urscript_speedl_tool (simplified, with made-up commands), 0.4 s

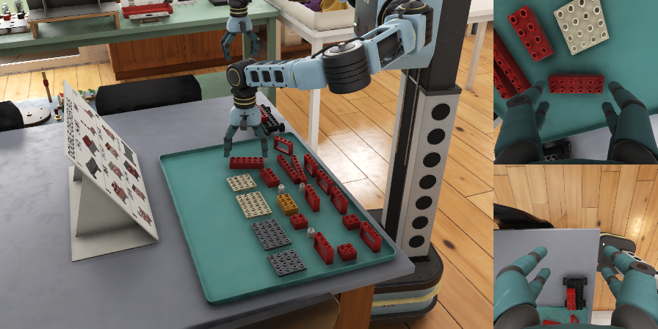R -40 589 1702, 0 100 0, 95 0 30, 80, tips 19 -48 131, 19 48 131, -19 48 131, -19 -48 131. L -21 694 1216, 1 100 0, -100 1 6, 89, tips 19 55 134, 19 -51 135, -19 -51 135, -19 51 135. Base. Camera 1510, -2 52 85, 100 3 0

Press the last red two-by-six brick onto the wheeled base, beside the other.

right: speedl(in_tool([0.001, 0.001, 0.000, 0.00, 0.00, 0.00]), a=5)
right: rq_move(72)
right: set_thumb([0.000, 0.000, 0.000])
right: set_index([0.000, 0.000, 0.000])
right: set_middle([0.000, 0.000, 0.000])
right: set_ring([0.000, 0.000, 0.000])
left: speedl(in_tool([-0.010, 0.002, 0.053, 0.00, 0.00, 0.00]), a=5)
left: rq_move(21)
left: set_thumb([0.000, 0.044, -0.012])
left: set_index([0.000, -0.076, -0.014])
left: set_middle([0.000, -0.074, -0.013])
left: set_ring([0.000, 0.074, -0.013])
set_base([0.000, 0.000, 0.000])
